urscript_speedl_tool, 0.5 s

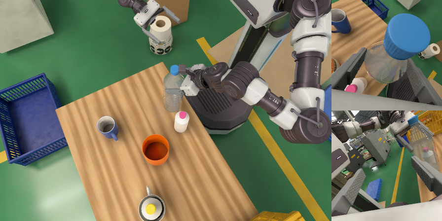R 8 691 634, 72 7 -69, -68 30 -67, 104. L 32 748 432, -62 71 34, 48 0 88, 84. Camera 996, 0 92 38, 100 0 0

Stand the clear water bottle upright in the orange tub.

speedl(in_tool([0.000, 0.000, 0.000, 0.00, 0.00, 0.00]), a=5) # right
rq_move(0) # right
speedl(in_tool([0.128, -0.088, -0.063, 0.32, 0.00, -0.33]), a=5) # left
rq_move(89) # left
